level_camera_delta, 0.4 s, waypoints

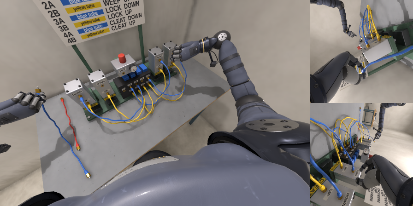R 107 354 525, -59 50 63, -73 0 -68, 12, tips 15 28 124, 15 66 125, 7 44 75, -10 40 66, -21 39 60. L -465 333 244, -12 17 98, -99 0 -13, 2, tips 15 -35 124, 16 -58 125, 6 -45 62, -10 -43 56, -22 -42 51. Base. Camera 600, 0 85 53, 100 0 0

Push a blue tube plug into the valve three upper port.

R500500500500500500499t501500500i500500500m500500500r500500500l500500500 L653484472499538500498t501492498i501507498m500501501r500500500l500500500 B500500500
